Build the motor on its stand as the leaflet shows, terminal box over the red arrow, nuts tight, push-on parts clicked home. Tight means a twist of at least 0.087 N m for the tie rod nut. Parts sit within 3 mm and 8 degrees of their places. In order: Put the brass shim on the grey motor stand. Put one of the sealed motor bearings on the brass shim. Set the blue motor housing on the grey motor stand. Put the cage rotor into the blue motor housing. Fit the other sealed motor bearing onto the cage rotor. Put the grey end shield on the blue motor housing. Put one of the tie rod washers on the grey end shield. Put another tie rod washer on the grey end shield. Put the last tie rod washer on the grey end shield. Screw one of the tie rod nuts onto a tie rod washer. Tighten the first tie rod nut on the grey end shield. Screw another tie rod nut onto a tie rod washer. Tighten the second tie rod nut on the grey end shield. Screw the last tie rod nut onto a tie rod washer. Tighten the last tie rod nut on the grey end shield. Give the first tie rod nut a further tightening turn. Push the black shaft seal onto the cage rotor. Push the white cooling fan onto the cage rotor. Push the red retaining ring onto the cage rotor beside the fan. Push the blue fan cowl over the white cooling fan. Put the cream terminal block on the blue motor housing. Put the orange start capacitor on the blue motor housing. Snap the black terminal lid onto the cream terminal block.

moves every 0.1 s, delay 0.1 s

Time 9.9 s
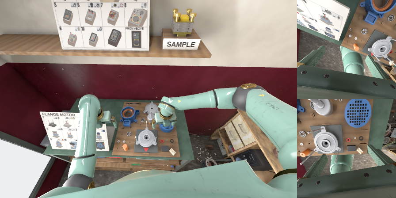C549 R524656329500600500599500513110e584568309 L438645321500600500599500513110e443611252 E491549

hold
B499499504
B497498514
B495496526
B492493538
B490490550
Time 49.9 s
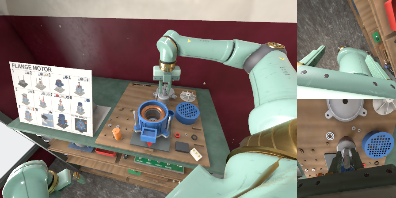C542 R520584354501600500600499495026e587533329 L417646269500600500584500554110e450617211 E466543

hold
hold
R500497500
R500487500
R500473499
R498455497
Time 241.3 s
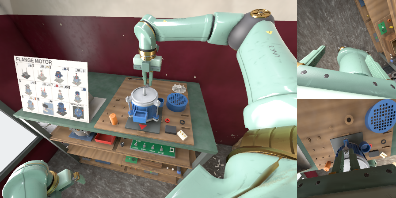C542 R500574358500600500598500479015e568515333 L417647269500600500584500554110e445617208 E466543

hold
hold
R500499499500504500500
R500499499500525500500
R500499499500547500500
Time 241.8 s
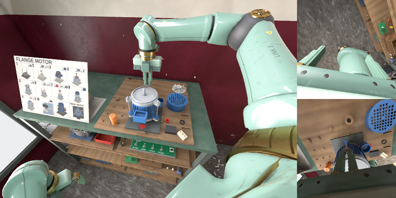C542 R500574358500600500597500477009e568515333 L417647269500600500584500554110e445617208 E466543

R500499499500556500500
R500499499500557500500
R500499499500558500500
R500499499501555500500e501501500
R500499500501539500500
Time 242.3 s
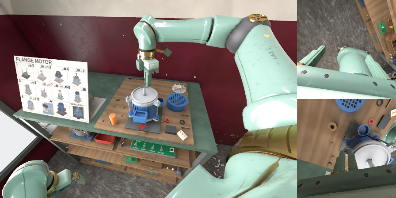C542 R500574358500600500530500405009e568518334 L417647269500600500584500554110e445617208 E466543

R500499500500523500500
R500499500500523500500
R500499500500530500500
R500499500501533500500
R500499500501534500500
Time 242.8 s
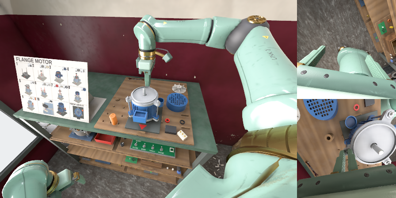C542 R500574358500600500470500405009e568519334 L417647269500600500584500554110e445617208 E466543

R500499500501534500500
R500499500500532500500
R500499500500520501500
hold
hold
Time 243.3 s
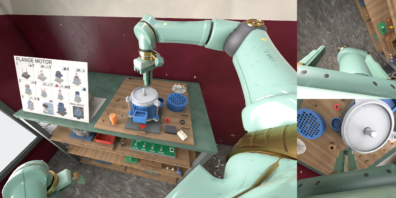C542 R500574358500600500424500435009e568520334 L417647269500600500584500554110e445617208 E466543

R500499500500501500515
R500499500500500500503
hold
hold
hold
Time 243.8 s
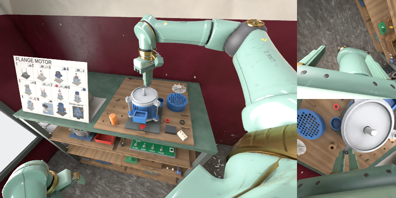C542 R500574358499600500424499435012e568520334 L417647268500600499584500554110e445617208 E466543

hold
hold
hold
hold
R500489499
R501480499
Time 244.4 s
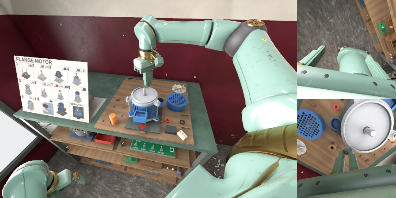C542 R500574358500600500424500435012e568520334 L417647269500600500584500554110e445617208 E466543

R506480496
R514486491500501499500
R526496485
R536506479500501500500
R541514476500501500500
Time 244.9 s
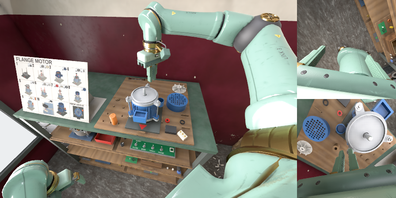C542 R507566354500600500423500436012e575517332 L417647269501600500584500554110e445617208 E466543

R543520475500501500525
R539529477
R535538479499501499500
R532543481
R530543482500501500500
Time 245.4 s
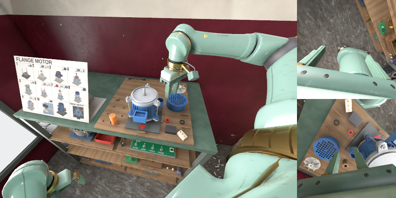C542 R528580341500600501422500437037e597529323 L417647269501600500584500554110e445617208 E466543

R529541482500501500500
R527538483
R520529488
R513519492
R506508496
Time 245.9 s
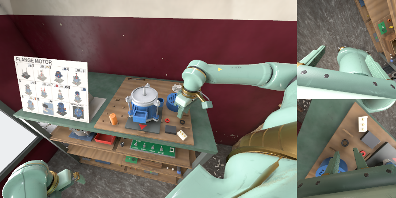C542 R542602332500600500421500438037e611540311 L416647269501600500584500554110e445617208 E466543

R502502498
hold
hold
R499508500
R499517500
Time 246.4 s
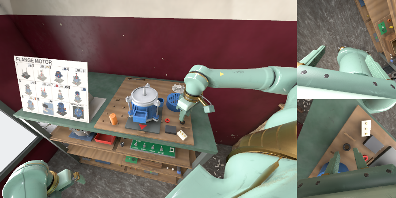C542 R544605331500600500421500438037e612541309 L417647269500600500584500554110e445617208 E466543

R500520500
R500518500
R500513500
R500507500
R500503499
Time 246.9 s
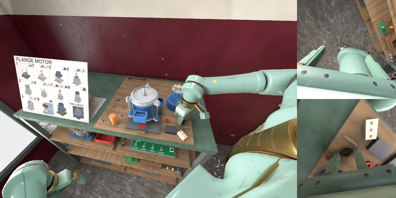C542 R543614331500600500421500438037e610542311 L417647269500600500584500554110e445617208 E466543

hold
hold
R500500499500501500483
hold
R500500500500500500500
hold
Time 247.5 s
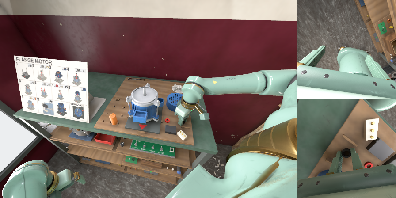C542 R544615331500600501421500439024e610542311 L417647269500600500584500554110e445617208 E466543

R500499500
R500491500500500500495
R500480500
R495469500
R489463502
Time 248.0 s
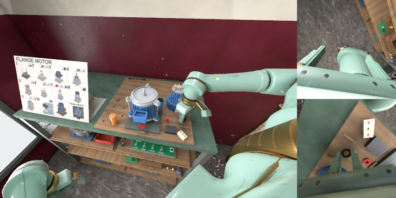C542 R543609331500600500421500439024e611542310 L417647269500600500584500554110e445617208 E466543

R480460504
R471458505e477480524
R467458505e471474525 Le500500500
R467458505
R467459505
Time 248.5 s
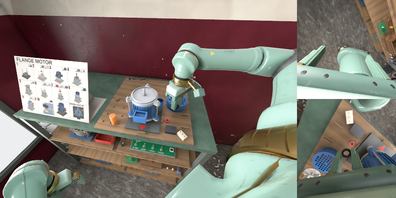C542 R530586334500600500421500439024e602533320 L417647269500600500584500554110e444617208 E466543

R466459506
R463463506
R459468506
R458474507
R460479507
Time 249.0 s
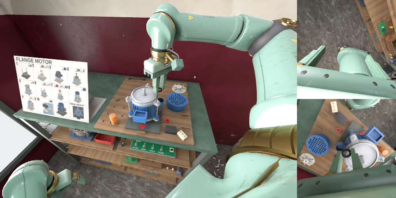C542 R509565338501600500421500439024e582519329 L417647269500600500584500554110e445617208 E466543

R469486505
R479493503
R490498501
hold
hold
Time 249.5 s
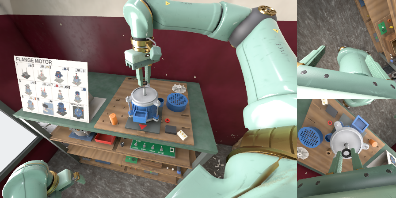C542 R496560340500600500421500439024e567514332 L417647269500600500584500554110e445617208 E466543

hold
hold
R500505500
R499511500
R499513500
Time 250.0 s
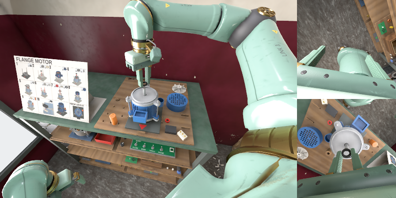C542 R496562340500600500421500439024e567514333 L417647269500600500584500554110e445617208 E466543

R500513500
R501515500
R501518500
R500516500
R500513499
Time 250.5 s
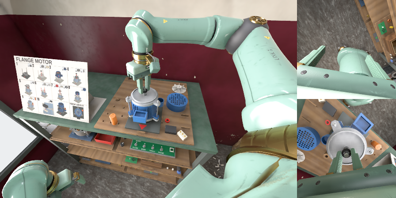C542 R496571340500600500421500439024e568519334 L417647269500600500584500554110e445617208 E466543

R500509499
R500507500
hold
hold
hold
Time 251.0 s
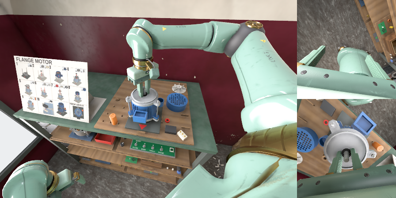C542 R496575340500600500421500439024e568521335 L417647269500600500584500554110e445617208 E466543

R501501500500500500515
R501501500500500500510
hold
hold
R500499499
R500489499
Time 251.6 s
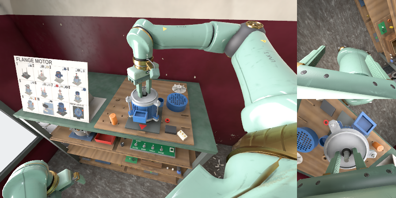C542 R496575340500600500421500439034e568521335 L417647269500600500584500554110e445617208 E466543

R500476500
R502466502
R507465506e502480493
R516482516
R525502526
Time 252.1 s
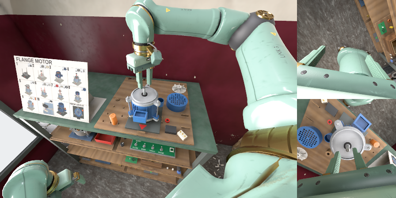C542 R497562342500600500421500439034e569515333 L417647269500600500584500554110e444617208 E466543

R532518534
R535525538500500500505
R537527538
R537528537
R536529537
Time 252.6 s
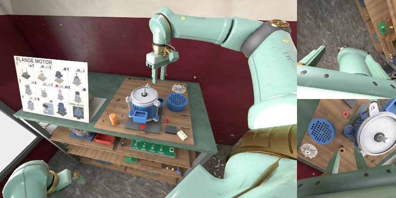C542 R515571360499600499421499439039e581521330 L416647269500600500584500554110e444617208 E466543

R536529538
R536529538
R536529538
R536529538
R535529538
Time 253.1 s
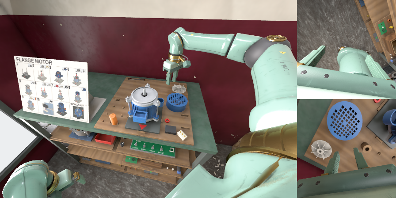C542 R535587380499600499421499439039e586529330 L416647269500600500584500554110e444617208 E466543

R534528537
R532526535
R525520527
R516513518
R507506509
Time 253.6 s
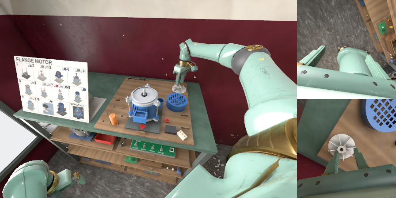C542 R554602399499600499421499439039e580536333 L416647269500600500584500554110e444617207 E466543

hold
hold
hold
hold
hold
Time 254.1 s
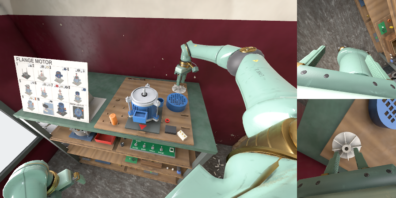C542 R556603401500600500421500439039e579537334 L416647269500600500584500554110e444617208 E466543

R500509500
R500518500
R500517500
R500511500
R500505499
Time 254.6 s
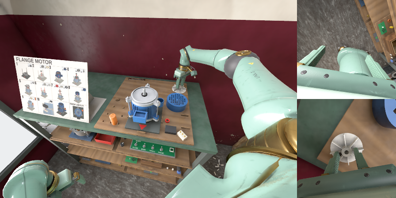C542 R556610401500600500421500439039e578540334 L416647269500600499584500554110e444617207 E466543

R500501499500500500477
hold
hold
hold
R500499499
R500490499
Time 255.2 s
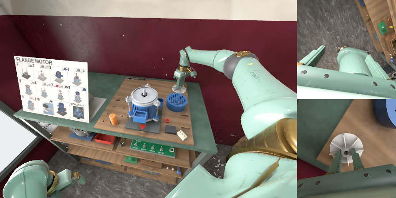C542 R556610402500600500421500439026e577541334 L416647269500600500584500554110e444617208 E466543

R500479499
R495472494
R488470487e510482495
R480470478e513481493
R473470470
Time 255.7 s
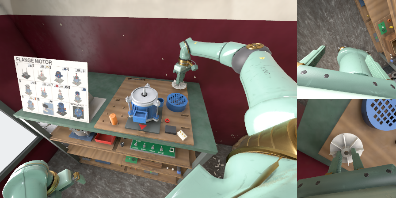C542 R552598398500600501421500439026e581534333 L417647269501600500584500554110e444617208 E466543

R469470465
R467469463
R467469463
R466469463
R466469464
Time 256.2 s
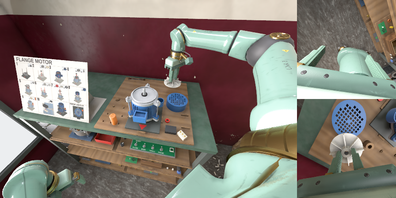C542 R534581379500600501421500439026e586527329 L416647269500600499584500554110e444617208 E466543

R466470464
R466469463
R466469463
R466471463
R465474462e478481502
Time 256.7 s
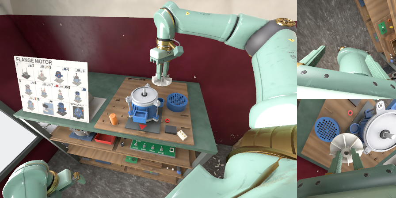C542 R515564359500600500421500439026e581519330 L416647269500600499584500554110e444617208 E466543

R464481462
R466489463
R473495470
R482498480
R491499490
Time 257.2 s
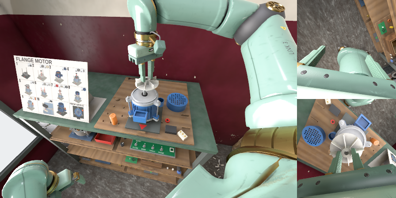C542 R498557341500600500421500439026e569512331 L417647269500600500584500554110e445617208 E466543

hold
R500500499
hold
R500500500
R499505500
R499509501
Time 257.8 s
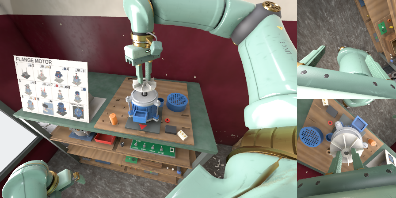C542 R496557340500600500421499439026e568512332 L417646269500600500584500554110e445617208 E466543

R499509501501500500500
R500508500
R500507499
R500507499
R500508500
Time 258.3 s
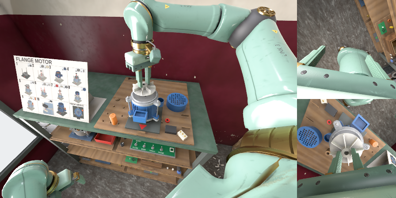C542 R496562340500600500421500439026e567514333 L417646269500600500584500554110e445617208 E466543

R500509500
R500509500
R500508500
R500507500
R500507500
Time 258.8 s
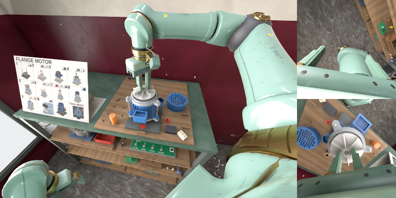C542 R496567340500600500421500439026e568517334 L417646269500600500584500554110e445617208 E466543

R500506500
R500505500
hold
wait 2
R500502500
R500501500500500500514
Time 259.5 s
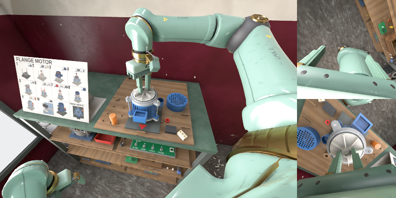C542 R496569340500600501421500439026e568518334 L417647269500600500584500554110e445617208 E466543

R500501500500500500510
hold
hold
R500499500
R500490500
R501480500500501500500
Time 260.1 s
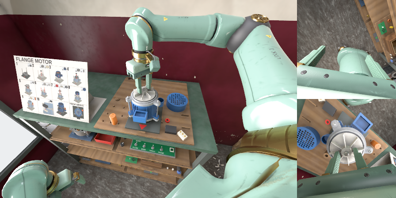C542 R496568340500600500421500439036e568518334 L417646268500600500584500554110e445617208 E466543

R504476498500509500500
R509479497500520500500
R514489497500533500500
R518500496500542500500
R519505495500546499500
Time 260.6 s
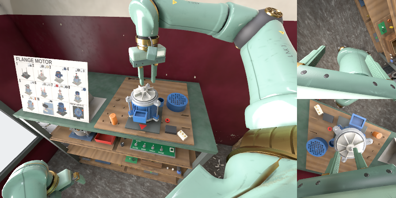C542 R501559339499600501404500474036e571514332 L417647269501600500584500554110e445617208 E466543

R519506495500548499503
R520506496500548500500
R520506495500548500495e521509495
R520508495500548500500e518507494
R519512495500547500500
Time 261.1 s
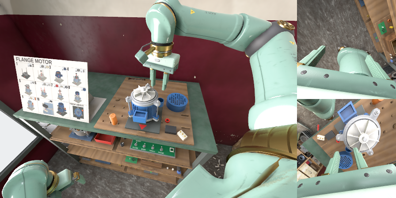C542 R511563337500600501421499561034e581520330 L416647269500600500584500554110e445617208 E466543

R519525496499547500500
R519540496499545500500
R517548496500541499500
R515551496500537499500
R512552496500530500500
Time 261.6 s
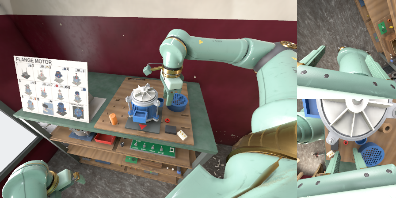C542 R521583334500600500494500600034e592531327 L417647269500600500584500554110e445617208 E466543

R509548497500521501500
R505537498500512500500
R502524499
R500511500
hold
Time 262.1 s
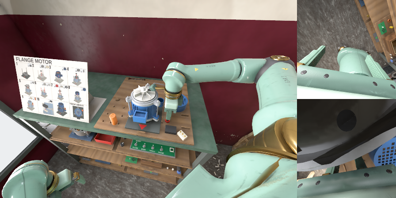C542 R525604333501600500521500598034e596540325 L417647269500600500584500554110e445617208 E466543

hold
hold
hold
R501508499
R501517499
R500520500e500503501
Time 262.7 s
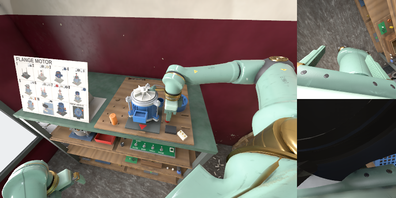C542 R525606334501600500521500598034e595541325 L417647269500600500584500554110e445617208 E466543

R500518500e499502501
R500513500
R500508499
R500503500
R500500500501500501500
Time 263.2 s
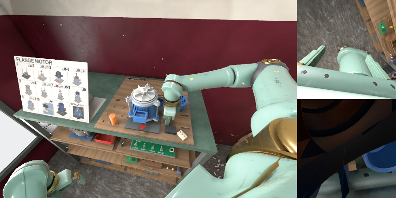C542 R525614334501600500521500598034e594543326 L416647269500600499584500554110e444617208 E466543

hold
hold
hold
R500500500500500500477
hold
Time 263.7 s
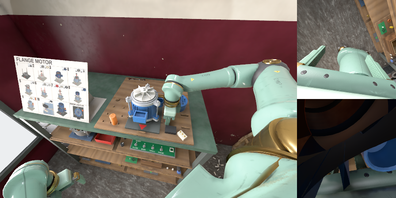C542 R525614334500600501521500598033e595544325 L416647269500600500584500554110e444617208 E466543

hold
hold
R501494499
R501485499
R500472500
R499459500
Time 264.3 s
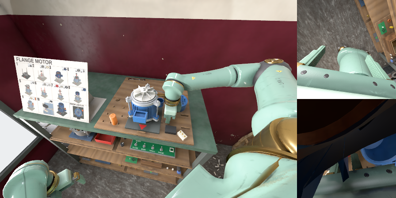C542 R525611334500600501521499598022e595543325 L416647269500600500584500554110e444617208 E466543

R496452501
R492449503
R488448506e486479508
R484448509
R481450510
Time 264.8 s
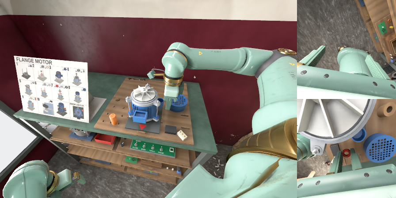C542 R522585335499600501521500598022e593534326 L416647269500600500584500554110e444617208 E466543

R479453511
R472462514
R463475519
R457486523
R456492523500499500500
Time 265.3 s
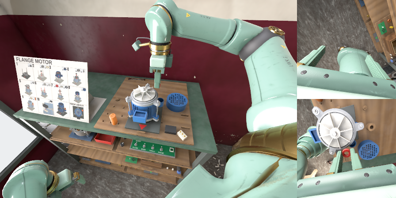C542 R508563343500600500521500598022e577523332 L416647269500600500584500554110e444617208 E466543

R463496519
R474498514
R486499508
R495500503
R499500501
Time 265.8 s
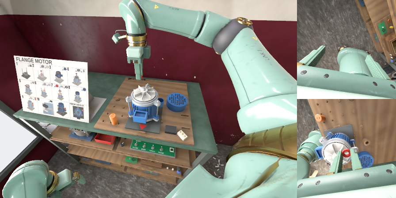C542 R491560353500600499520501598022e559519336 L417647269500600500584500554110e445617208 E466543

hold
hold
B496501499
B484504498
B472507497
